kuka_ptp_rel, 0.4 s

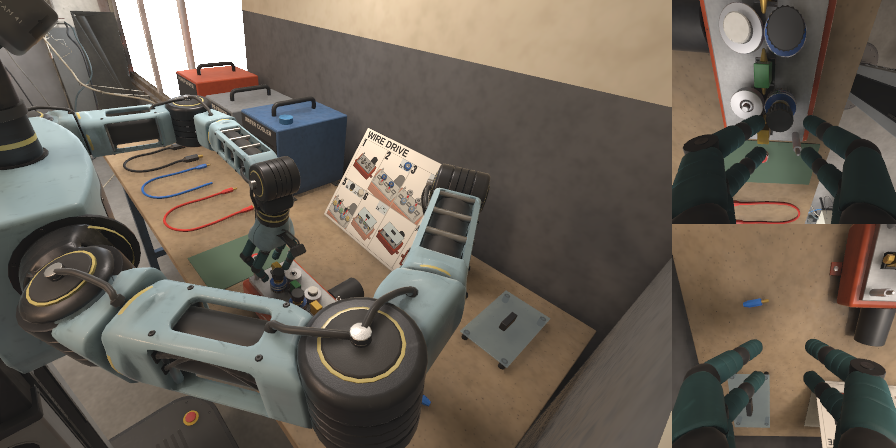R joints 106 64 -102 91 -83 92 114, 498 -364 1001, 0 1 -100, -3 100 1, 40, tips 19 -28 131, 19 28 131, -19 28 131, -19 -28 131. L joints 91 -2 -92 90 -88 96 -85, 360 -78 949, -1 14 -99, -100 -6 0, 36, tips 19 26 131, 19 -26 131, -19 -26 131, -19 26 131. Torso joints 685. Base. Camera 92 -562 1456, 55 60 -58, 76 -65 6

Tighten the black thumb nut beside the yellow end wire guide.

R: PTP_REL {A1 0.20, A2 -0.04, A3 0.10, A4 -0.07, A5 0.09, A6 0.28, A7 -0.01}
L: PTP_REL {A1 -1.35, A2 0.66, A3 1.62, A4 -0.38, A5 2.45, A6 -0.71, A7 32.78}
L: GRIP(35.5)
SET_torso({t1 -2.1})
